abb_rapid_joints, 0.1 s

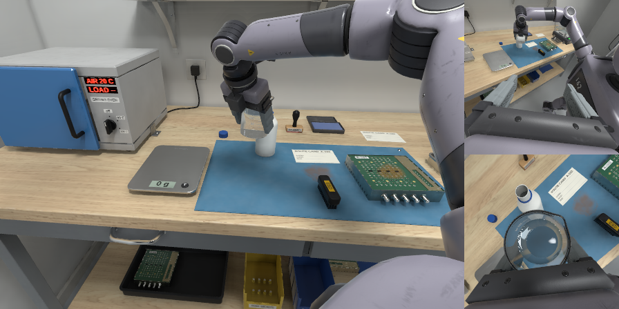R joints -46 137 40 78 -84 84 101, 527 -460 143, 13 -44 -89, -98 -21 -3, 73. L joints 82 39 -27 108 -58 85 -7, 344 106 351, -1 -89 -45, -100 0 4, 94. Torso joints 336. Camera 128 -58 383, 66 -55 -51, -64 -77 0
T_ROB_R: MoveAbsJ [-46.4,136.9,39.9,78.4,-84.2,84.0,100.8], vmax, fine, tool0;
T_ROB_R: g_MoveTo 72.6;
T_ROB_L: MoveAbsJ [82.3,39.2,-26.6,107.8,-58.2,85.0,-6.6], vmax, fine, tool0;
T_ROB_L: g_MoveTo 94.0;
Set_torso [336.5];

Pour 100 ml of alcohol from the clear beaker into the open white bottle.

T_ROB_R: MoveAbsJ [-48.5,135.2,42.7,72.4,-82.2,76.8,94.6], vmax, fine, tool0;
T_ROB_R: g_MoveTo 62.7;
T_ROB_L: MoveAbsJ [82.2,39.2,-26.6,107.8,-58.1,85.0,-6.7], vmax, fine, tool0;
